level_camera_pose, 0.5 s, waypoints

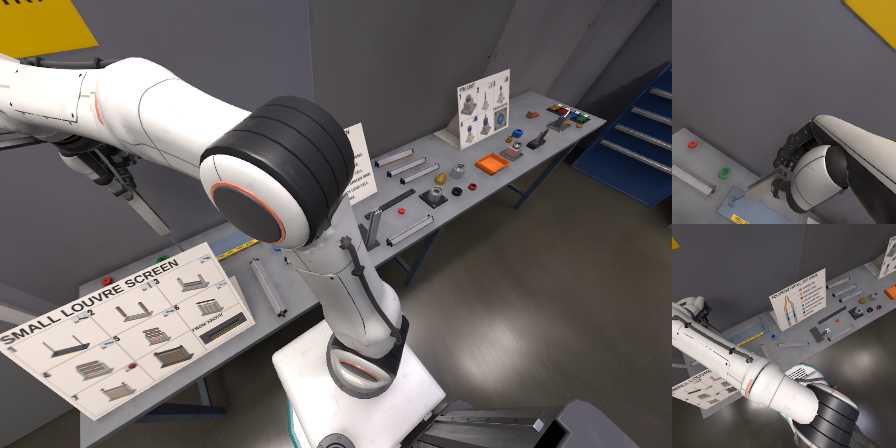R -508 407 426, 1 100 -1, -55 2 83, 15, tips 21 48 176, 34 84 178, 9 83 177, -14 61 79, -31 60 72. Base. Head -34 52. Camera 778, 0 79 62, 100 0 0
R373602357501600499445502583015t500500500i500500500m500500500r500500500l500500500 B500500500 E500500

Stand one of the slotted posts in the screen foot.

R373634357501600499445502584000t502517495i499492497m499488494l501500500
